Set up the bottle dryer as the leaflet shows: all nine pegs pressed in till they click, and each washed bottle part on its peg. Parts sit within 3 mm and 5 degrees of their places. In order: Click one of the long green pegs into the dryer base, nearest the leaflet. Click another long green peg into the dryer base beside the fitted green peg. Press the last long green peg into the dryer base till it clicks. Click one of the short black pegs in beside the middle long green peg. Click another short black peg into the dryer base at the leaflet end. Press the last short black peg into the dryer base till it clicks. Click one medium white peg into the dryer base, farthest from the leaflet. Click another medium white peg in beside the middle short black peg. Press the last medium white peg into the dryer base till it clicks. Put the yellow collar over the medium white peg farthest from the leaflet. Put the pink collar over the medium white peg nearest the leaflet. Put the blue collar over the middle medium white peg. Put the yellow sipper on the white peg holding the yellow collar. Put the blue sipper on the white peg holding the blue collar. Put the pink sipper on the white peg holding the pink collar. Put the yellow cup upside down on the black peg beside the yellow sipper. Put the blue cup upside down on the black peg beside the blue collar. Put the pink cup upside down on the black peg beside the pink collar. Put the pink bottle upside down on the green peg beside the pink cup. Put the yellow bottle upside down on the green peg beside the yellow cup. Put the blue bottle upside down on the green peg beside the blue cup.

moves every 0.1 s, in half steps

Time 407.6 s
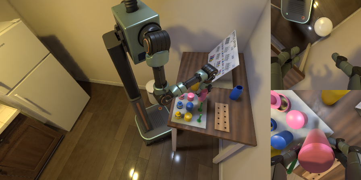C551 R578723395498600500589502545048t500467645i512533647m488532646e505670364 L510708538499600498451501587073t500545646i512455647m488455647e431645541

R500498500
R498500499
hold
hold
R498500499
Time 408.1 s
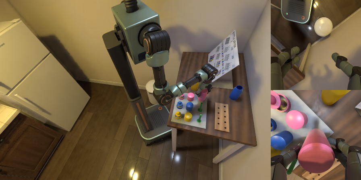C551 R578723395498600500589502545048t500467645i512533647m488532646e505670364 L510708538499600498451501587073t500545646i512455647m488455647e431645541

R498502499
R498502499
R498502499
hold
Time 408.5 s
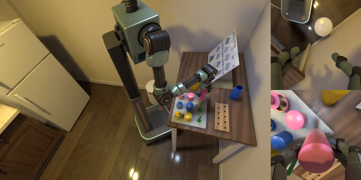C551 R578724395498600500589502545048t500467645i512533647m488532646e505670364 L510708538499600498451501587073t500545646i512455647m488455647e431645541

R498502499
hold
R500502500
hold
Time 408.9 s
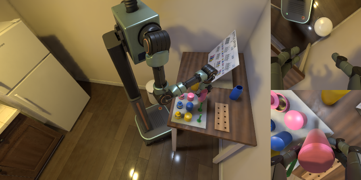C551 R579724395498600500589502545048t500467645i512533647m488532646e505670365 L510708538499600498451501587073t500545646i512455647m488455647e431645541

R498502499
hold
R497502496
hold
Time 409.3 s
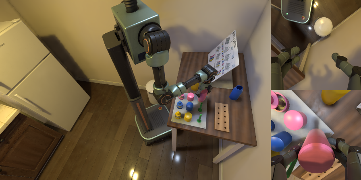C551 R578725395498600500589502545048t500467645i512533647m488532646e505670365 L510708538499600498451501587073t500545646i512455647m488455647e431645541

R499502497
R498502499
R498502499
R498498499
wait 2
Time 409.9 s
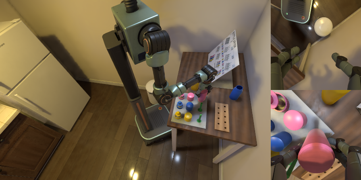C551 R579725395498600500589502545048t500467645i512533647m488532646e505670365 L510708538499600498451501587073t500545646i512455647m488455647e431646541

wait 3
Rt500510498i500492499m500492499
Rt500501500i500499500m500499500
Rt500499500i500501500m500501500
Rt500498500i500503500m500503500
Rt500497500i500504500m500504500
Rt500493500i500507500m500507500
Rt500489500i500509500m500510500
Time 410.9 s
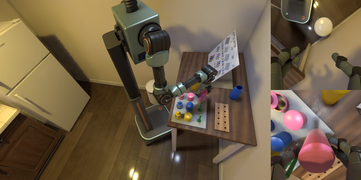C551 R578725395498600500589502545060t500461645i512539647m488538647e505670365 L510708538499600498451501587073t500545646i512455647m488455647e431645541

Rt500491500
hold
hold
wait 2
R498490499
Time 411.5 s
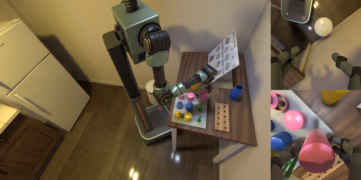C551 R578725395498600500589502545073t500454645i512544647m488544647e505670365 L510708538499600498451501587073t500545646i512455647m488455647e431645541

R498480499
R499468497
R499458497
R496444498
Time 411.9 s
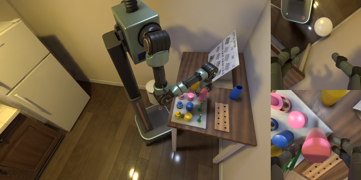C551 R578720395499600500589501545073t500454645i512544647m488544646e506670363 L510708538499600498451501587073t500545646i512455647m488455647e431645541

R496436498501500498500
R497434501503500488500
R496442505510500480500
R488464516519498489500
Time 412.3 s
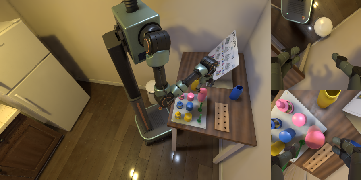C551 R578705396507600503589493545073t500454645i512544647m488544646e505668358 L510708538499600498451501587073t500545646i512455647m488455647e431645541

R483486532524494505500
R480500541528492516500
R479504548529492518500
R480502550530492521500
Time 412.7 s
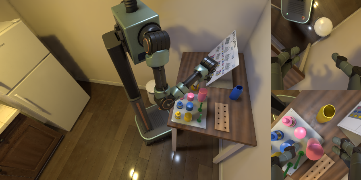C551 R574704405498598522587491548073t500454645i512544647m488544646e506667354 L510708538499600498451501587073t500545646i512455647m488455647e431645541

R480498550530494521500
R479494548531494519500
R478490545532494517500
R482486542531496519500
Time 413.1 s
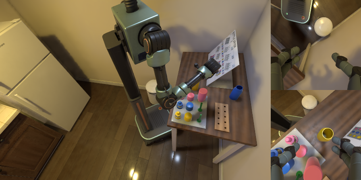C551 R569703416483589543586492550073t500454645i512544647m488544646e509667355 L510708538499600498451501587073t500545646i512455647m488455647e431645541

R484482541531498519500
R487480540533500518500
R486480538532500520500
R489478532531500519500
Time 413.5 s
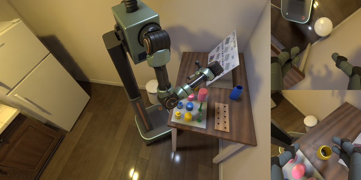C551 R566698425470573562587494549073t500454645i512544647m488544646e511667355 L510708538499600498451501587073t500545646i512455647m488455647e431645541

R492474530532502517500
R495472529532502517500
R498470528532502517500
R500468522532504517500
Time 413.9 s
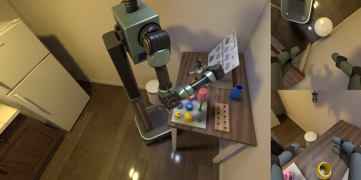C551 R566692432463552577588494547073t500454645i512544647m488544646e513667356 L510708538499600498451501587073t500545646i512455647m488455647e431645541

R504466520532506517500
R507466517532506517500
R510466516532506517500
R514466511532508517500
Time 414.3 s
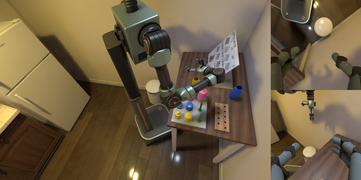C551 R568684437461527588591496542073t500454645i512544647m488544646e515667356 L510708538499600498451501587073t500545646i512455647m488455647e431645541

R518464509529508518500
R518466504526508515500
R515472501521506512500
R512480499515506510500
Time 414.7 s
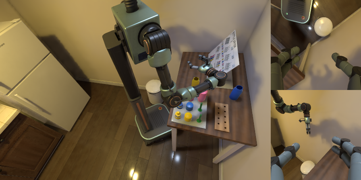C551 R572676438464505593593499536073t500454645i512544647m488544646e517667357 L510708538499600498451501587073t500545646i512455647m488455647e431645541

R506488501513504506500
R502494501
R498496499502500501500
hold
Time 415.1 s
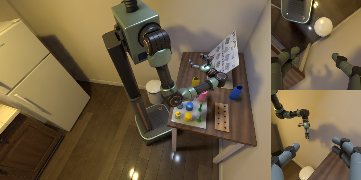C551 R573675438466499594594500534073t500454645i512544647m488544646e517667358 L510708538499600498451501587073t500545646i512455647m488455647e431645541

hold
R499500497
B500500496
B500499488
B499498478
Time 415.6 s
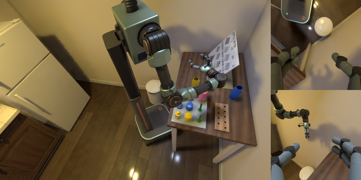C551 R573675437466499594594500534073t500454645i512544647m488544646e516667357 L511708538499600498452501588073t500545646i512455647m488455647e433645542

B499497470
B499497461
B499496454
B498496447
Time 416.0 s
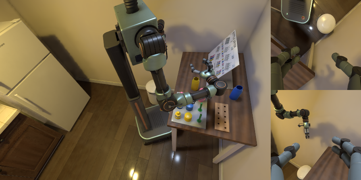C551 R573675423478499598598500522073t500454645i512544647m488544646e507667351 L524708530499600498463501593073t500545646i512455647m488455647e446645544

B498495440
B498495434
B498494429
B498494425
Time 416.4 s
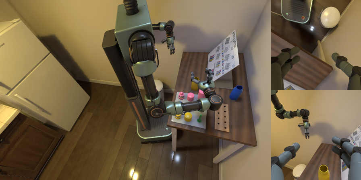C551 R570675404494499600600500506073t500454645i512544647m488544646e491667343 L539708518499600498479501598073t500545646i512455647m488455647e468645544

B498493421
B497493420
B497493417
B497494419
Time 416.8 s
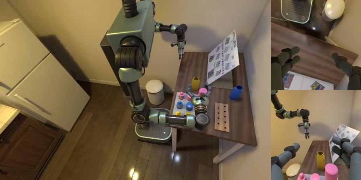C551 R559675374522499598598500478073t500454645i512544647m488544646e468667337 L560708492498600499506501600073t500545646i512455647m488455647e495645538

B498494420
B498494422
B498493423
B497494428
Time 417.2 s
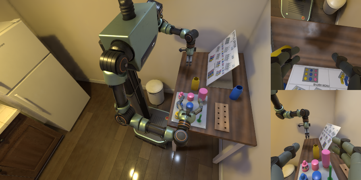C551 R542675352544499590590500456073t500454645i512544647m488544646e446667337 L571708466498600499530501595073t500545646i512455647m488455647e519645526

B498494432
B498495438
B498496445
B498496452
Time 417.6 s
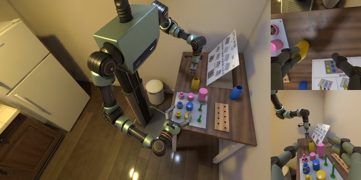C551 R525675337561499580580500439073t500454645i512544647m488544646e428667341 L576708444498600500548501588073t500545646i512455647m488455647e536645512

B499496459
B500497466
B500498474
B499499484
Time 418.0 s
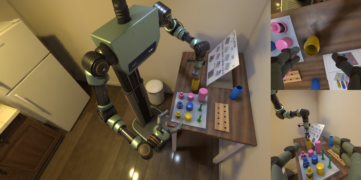C551 R515675330569499573573500431073t500454645i512544647m488544646e419667345 L576708431498600500557501582073t500545646i512455647m488455647e544646503

B499500492
hold
hold
hold
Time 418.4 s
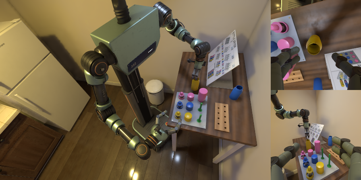C551 R514675330570499572572500430073t500454645i512544647m488544646e417667346 L576708430498600500558501582073t500545646i512455647m488455647e545645502

hold
hold
R497498501
hold
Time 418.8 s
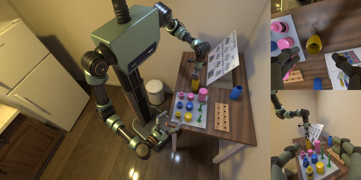C551 R514675330570499572572500430073t500454645i512544647m488544646e417667346 L576708430498600500558501582073t500545646i512455647m488455647e545645502

hold
hold
L498504499
L496510498
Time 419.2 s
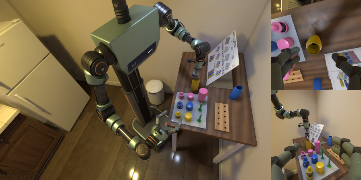C551 R514675330570499572572500430073t500454645i512544647m488544646e417667346 L576709430498600500558501582073t500545646i512455647m488455647e545646502

L494516499
L494522499
L494528499501502498500
L494532499
